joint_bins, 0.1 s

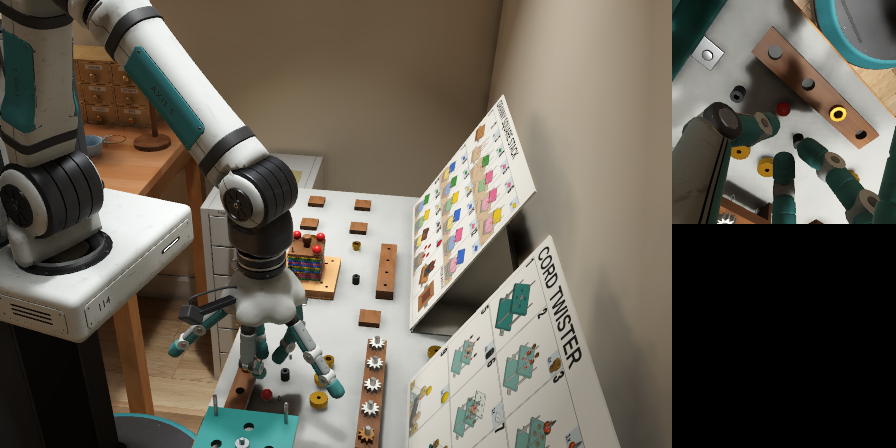R joints 12 4 127 1 49 -105, 448 -83 69, 0 1 -100, -4 100 1, 22, tips 0 -19 146, 113 -37 129, 11 15 147, -11 15 147, -111 -36 131. Torso joints 540. Base. Camera 748 -686 658, -28 82 -49, 94 34 3

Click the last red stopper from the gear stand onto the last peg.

128 132 130 128 123 128 35 128 128 128 128 128 128 128 128 128 128 128 128 128 128 128 128 128 128 128
